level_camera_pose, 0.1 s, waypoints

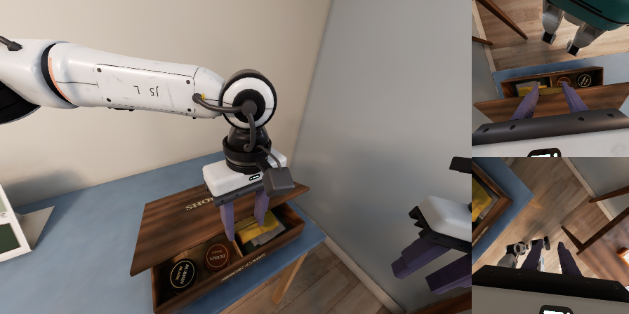R 330 342 110, 0 100 0, 91 0 -42, 40. L 19 310 190, 2 100 -3, -89 0 -46, 60. Base. Head 5 35. Camera 526, 0 57 82, 100 0 0
R583586277500600500591500458040 L505578298502600497411500454060 B500500500 E500500

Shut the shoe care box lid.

R582586278 L507588295500600499411500454040 E499500
